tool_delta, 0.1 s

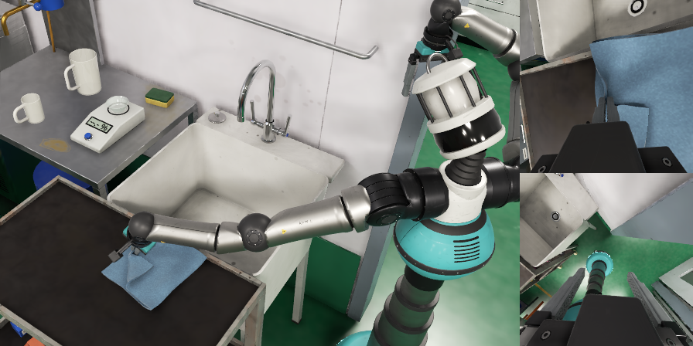R 464 785 1190, 0 100 0, 97 0 24, 80. L -289 1169 933, -24 88 40, 77 43 -47, 3. Camera 2072, 3 68 73, 100 -4 0

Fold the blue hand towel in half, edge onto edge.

R500500500 L500500501500500500497
